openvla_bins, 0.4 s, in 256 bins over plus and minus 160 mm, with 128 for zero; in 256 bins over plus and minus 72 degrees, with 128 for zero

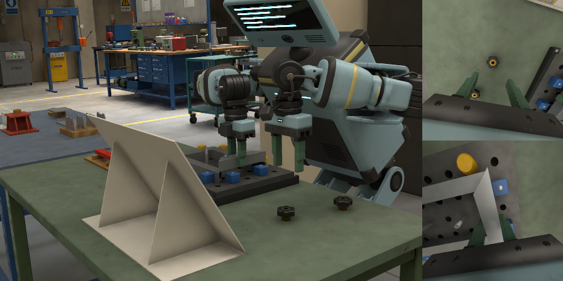R 74 57 1439, 5 97 22, 57 16 -81, 30. L 181 54 1204, 4 97 22, -57 -16 81, 62. Base. Camera 465, -5 -97 -22

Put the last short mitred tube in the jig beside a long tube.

127 133 129 128 128 128 0 128 128 128 128 128 128 143 128 128 128
